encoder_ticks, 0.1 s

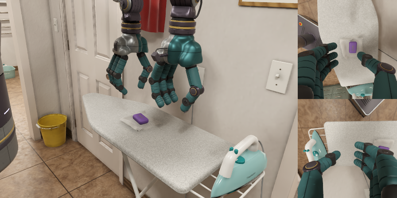R joints -12 70 23 80 -53 54 -72, 691 189 1100, 1 0 -100, -70 71 0, 50, tips 0 -40 232, 37 38 235, 0 38 234, -37 38 234. L joints 73 53 56 120 92 -58 71, 505 441 1064, 0 0 -100, 85 53 0, 72, tips 0 52 232, 37 -49 235, 0 -49 235, -37 -49 235. Torso joints 385. Camera 611 -591 1427, -2 92 -38, 100 4 4
1911,2844,2315,2960,1445,2664,1229,50,0,-40,232,37,38,235,0,38,234,-37,38,234,2884,2657,2691,3411,3093,1391,2860,72,0,52,232,37,-49,235,0,-49,235,-37,-49,235,385

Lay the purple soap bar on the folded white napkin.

done
